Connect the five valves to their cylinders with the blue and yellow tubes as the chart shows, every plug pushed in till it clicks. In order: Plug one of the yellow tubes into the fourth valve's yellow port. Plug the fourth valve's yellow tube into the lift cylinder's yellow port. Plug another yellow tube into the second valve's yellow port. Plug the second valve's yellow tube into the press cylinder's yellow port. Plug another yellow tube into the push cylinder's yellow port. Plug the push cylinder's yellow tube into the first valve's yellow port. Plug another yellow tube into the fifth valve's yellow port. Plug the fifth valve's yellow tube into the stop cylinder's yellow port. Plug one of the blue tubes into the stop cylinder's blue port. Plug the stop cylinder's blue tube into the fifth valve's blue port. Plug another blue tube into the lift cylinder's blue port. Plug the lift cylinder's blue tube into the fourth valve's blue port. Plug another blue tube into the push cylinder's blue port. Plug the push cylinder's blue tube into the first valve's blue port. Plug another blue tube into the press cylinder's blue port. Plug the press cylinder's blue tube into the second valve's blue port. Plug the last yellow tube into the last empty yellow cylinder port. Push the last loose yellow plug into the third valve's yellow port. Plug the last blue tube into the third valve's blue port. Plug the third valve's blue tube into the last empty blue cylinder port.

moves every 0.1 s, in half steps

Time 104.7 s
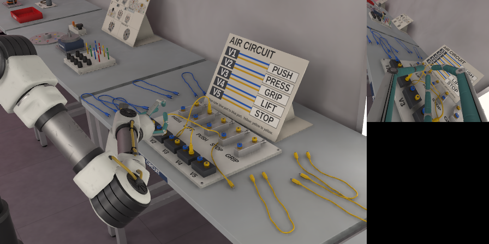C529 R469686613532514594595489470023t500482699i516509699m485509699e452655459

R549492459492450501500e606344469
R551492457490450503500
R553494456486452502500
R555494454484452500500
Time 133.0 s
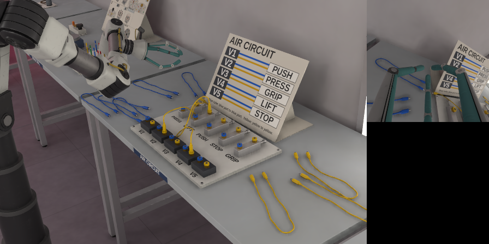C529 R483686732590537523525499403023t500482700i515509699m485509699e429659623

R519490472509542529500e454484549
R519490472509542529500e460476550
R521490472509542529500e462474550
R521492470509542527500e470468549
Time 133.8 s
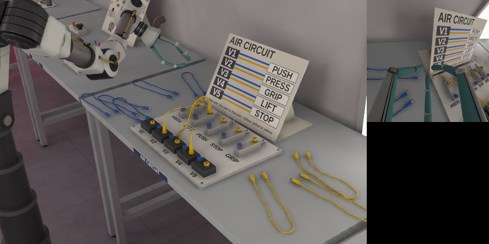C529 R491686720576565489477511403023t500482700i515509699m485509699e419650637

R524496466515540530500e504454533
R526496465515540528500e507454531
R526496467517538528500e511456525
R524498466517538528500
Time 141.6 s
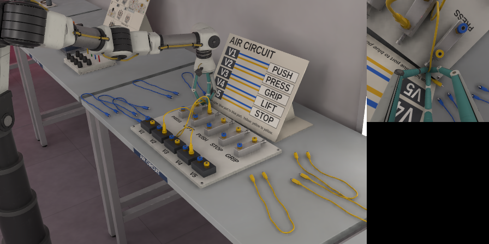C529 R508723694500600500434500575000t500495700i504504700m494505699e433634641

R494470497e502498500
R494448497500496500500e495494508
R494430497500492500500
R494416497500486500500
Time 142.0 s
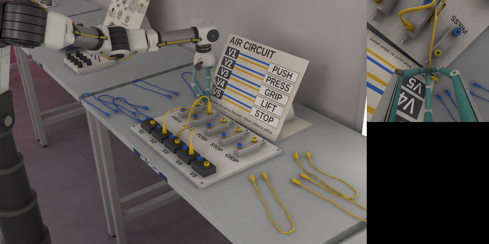C529 R508716694500600500432500573000t500495700i504504700m495504699e431634642

R496410498500482500500
R496406498500480500500
R492408499500478500500
R480412502498476500500
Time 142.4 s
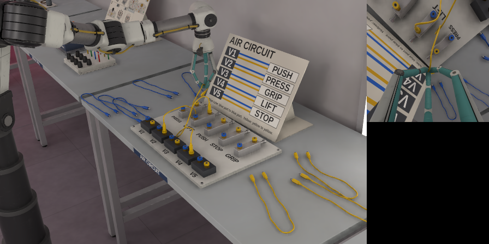C529 R508703694500600501425500566000t500495700i504504700m495504699e427630646

R465422506498474500500
R442446514498472500500
R428466518500472500500e448514514
R415484523500472500500
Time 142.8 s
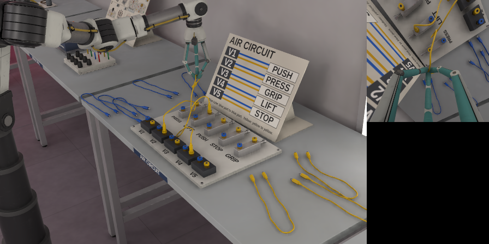C529 R501693696500600500416500554000t500495700i504504700m495504699e420629650

R411492522500472500500
R409496524500472500500
R409498524498470500500i485489493
R409498524498470500500
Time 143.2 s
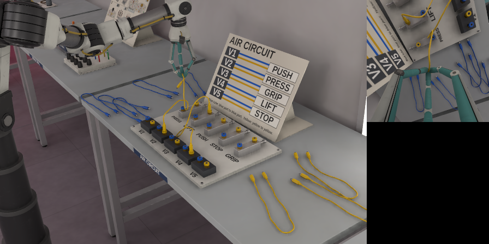C529 R485692701500600500407500538000t500495700i504504700m495504699e408633652

R411498524498470500500
R411498522500472502500
R411500522500472502500e448516498
R417516521500472502500
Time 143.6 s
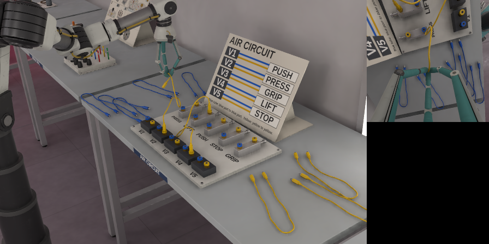C529 R471693705500600500403500522000t500495700i504504700m495504699e397636653

R428534518500472500500
R450554513500472500500e480534482
R472570503500474500500
R491582493500474500500
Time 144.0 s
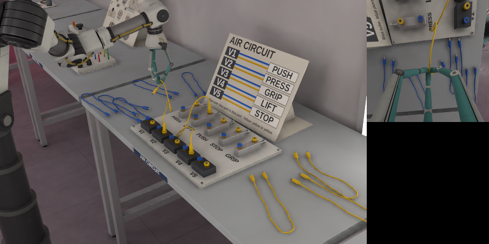C529 R463702707500600500400500507000t500495700i504504700m495504699e391641650

R502582482500476500500e518548468
R507580475502478500500e523554460
R510574467502482500500e523552460
R509566469502484500500e516542468
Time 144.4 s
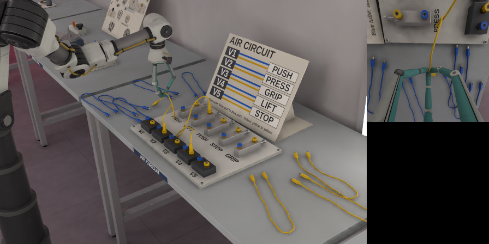C529 R465715703500600500400500495000t500495700i504504700m495505699e393649645

R507558473500486500500m514490494e513530475
R505548476e510522481
R504540482
R504528486500498498500
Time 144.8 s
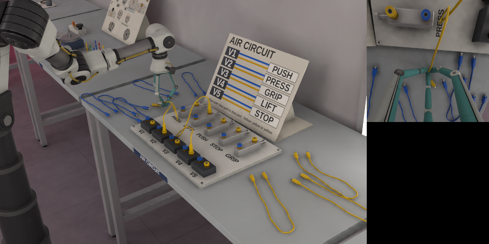C529 R466723700499600500401499490000t500495700i504504700m495504699e394653641

R501520490
R499512492
R498504496
hold
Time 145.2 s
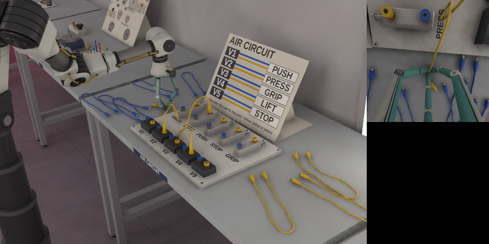C529 R466726699500600500401500489000t500495700i504504700m495504699e394655640

hold
hold
hold
Rt500514495m513491494
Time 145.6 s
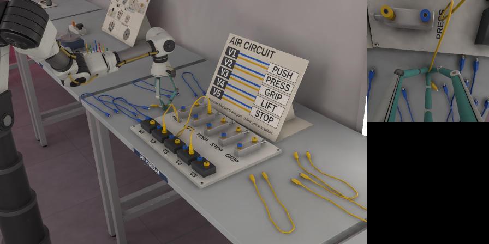C529 R466726699500600500401500489000t500495700i504504700m495505699e394655640

Rt500507497i493493496m507494496
Rt500495499i504500499m497500499
Rt500488500i511504500m490504500
Rt500487500i513506500m489505501
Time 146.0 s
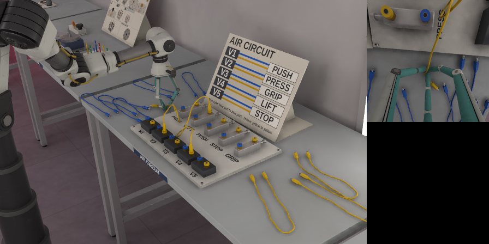C529 R466726698500600500401500489014t500486700i510506699m489507699e394655640

hold
Rt500498500i503502500
Rm499500500
Rt500501500m501500500
Rm501500500
R496498498
R493498489
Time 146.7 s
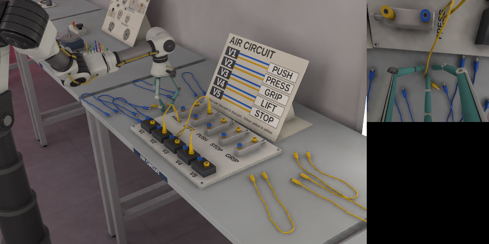C529 R466726698500600500401500489024t500482700i516509699m484509700e394655640

R488496481
R483496468
R478492459
R480474462
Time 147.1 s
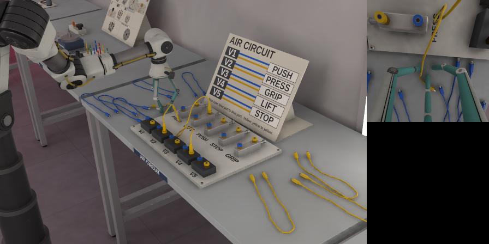C529 R464726694500600500401500489024t500482700i516509699m484509700e390657639

R485452470
R490434481
R493426489
R496424496e509486513
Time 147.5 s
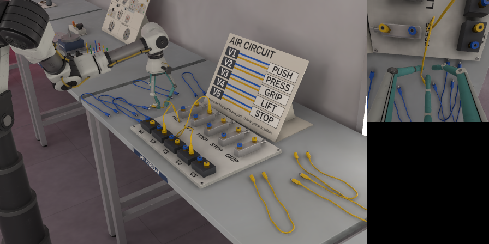C529 R463717691500600500401500489024t500482700i516509699m484509700e386656639

R496428498
R496436500
R498444500
R498452500
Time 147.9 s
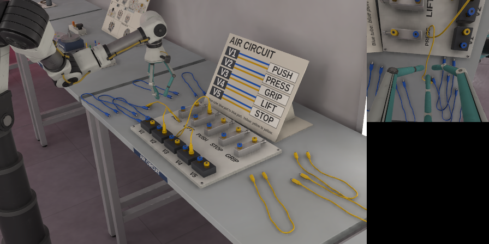C529 R463707691500600500401500489024t500482700i516509699m484509700e387654641

R498462498
R496470498
R496478500
hold
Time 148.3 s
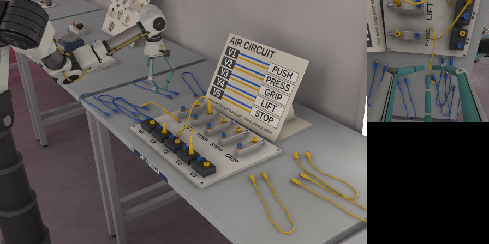C529 R463701690500600500401500489024t500482700i516509699m484509700e387653642

hold
hold
hold
hold
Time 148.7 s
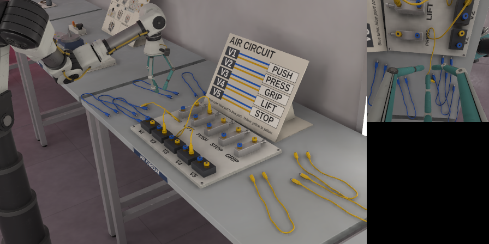C529 R463701691500600500401500489024t500482700i516509699m484509700e387652642

hold
hold
hold
hold
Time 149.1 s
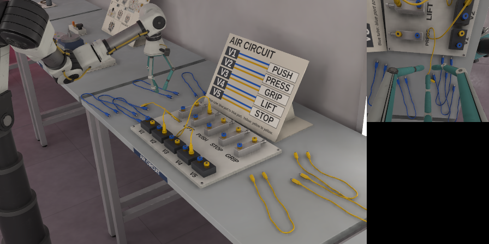C529 R463701691500600500401500489024t500482700i516509699m484509700e387652642

hold
hold
hold
hold
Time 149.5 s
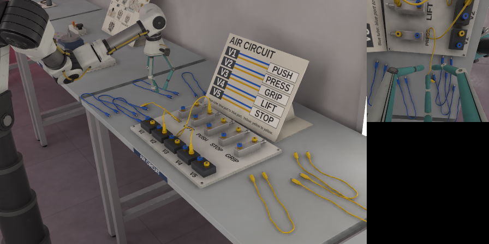C529 R463701691500600500401500489024t500482700i516509699m484509700e387652642

hold
hold
hold
R493510505500496500500
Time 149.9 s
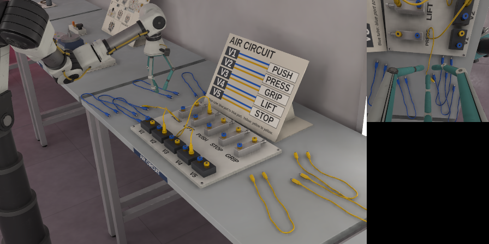C529 R463701691500600500401500489024t500482700i516509699m484509700e387652642

R487524513500490500500
R479542522500480500500
R475556527500472500500
R474566531502468500500
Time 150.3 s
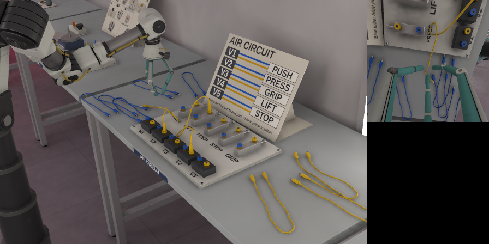C529 R460707694500600499402500481024t500482700i516509699m484509700e387653642

R475570529502470500500
R477568524502478500500
R482560520e507514489
R487552513e509512489
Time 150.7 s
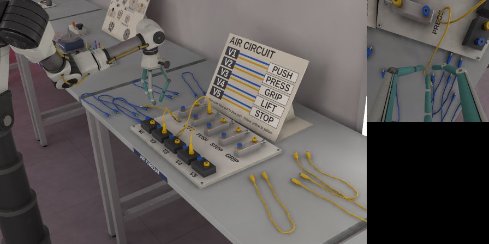C529 R457718698500600500406500467024t500482700i516509699m484509700e386656640

R491544509
R494532503
R496522502
hold
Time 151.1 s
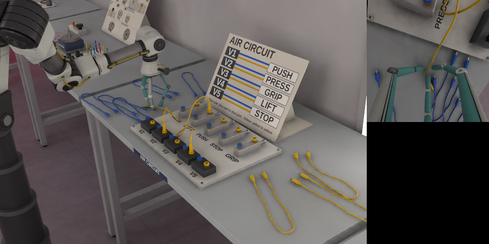C529 R456725699500600500406500467024t500482700i516509699m484509700e387657638

R498504500
hold
Rt500503500i498499500m503498500
Rt500505500i496497500m505497500
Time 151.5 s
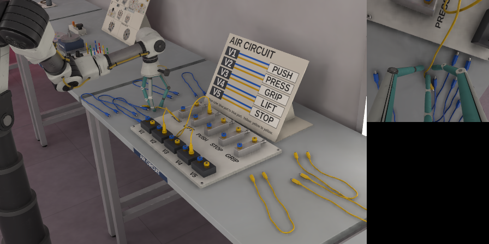C529 R456726699500600500406500467023t500482700i516509699m485509700e387657638

Rt500505500
Rt500505500i496498500m505497500
Rt500505500i496498500m505497500
Rt500505500i496498500m505497500
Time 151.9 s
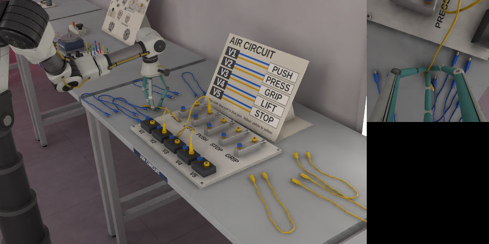C529 R456726699500600500406500467009t500490700i510506699m492505700e387657638

Rt500505500i496498500m505497500
Rt500506500i496498500m505497500
Rt500506499i496498500m506496499
Rt500508499i496497500m507495499
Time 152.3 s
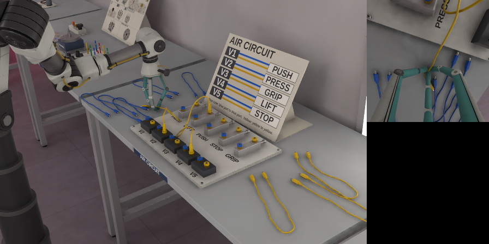C529 R456726699500600500406500467003t500493701i507505700m494505701e387657638

Rt500503499i495496500m503497499
Ri494496499m503497498
Rt500503498i493496499
Rt500506498i495497498m506496497
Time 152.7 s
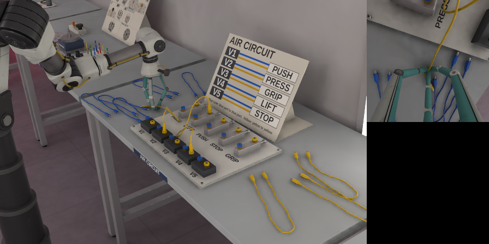C529 R456725699500600500406500467002t500492701i505503701m494504701e387657638

Rt500511496i490494495m512493495
Rt500515495i485491493m517490493
Rt500515494i484490492m518489492
Rm517489492
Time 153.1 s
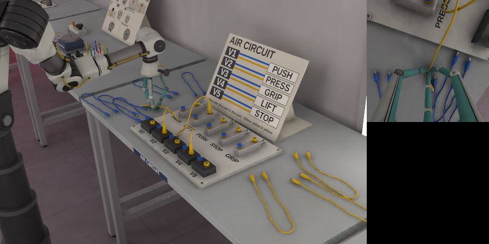C529 R456725699500600500406500467000t500494700i505504701m496504701e387657638

hold
hold
R508496501
R519496506
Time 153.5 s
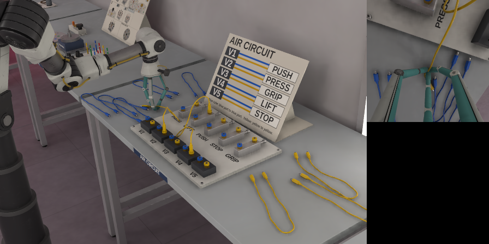C529 R456725700500600500406500467000t500494700i504504700m496504700e387657638

R531496511
R538496518
R540496523
R537496526
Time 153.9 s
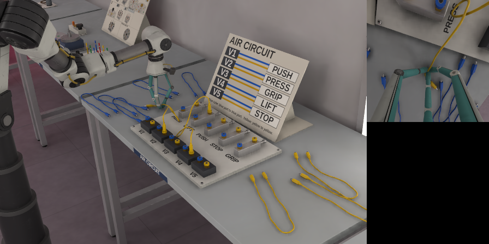C529 R462725702500600500406500467000t500494700i504504700m496504700e394655640

R532496524
R526496523
R522496521
R516496518
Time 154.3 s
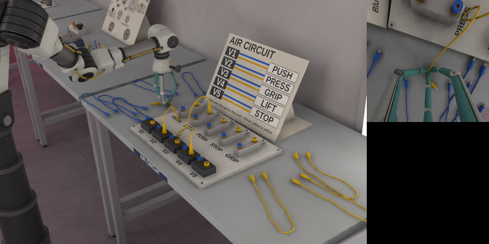C529 R468725706500600500406500467000t500494700i504504700m496504700e401651642

R513498513
R509496509
R504498504
hold
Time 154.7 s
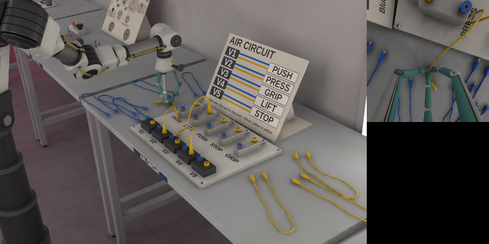C529 R470725708500600500406500467000t500494700i504504700m496504700e404649643

hold
hold
hold
hold
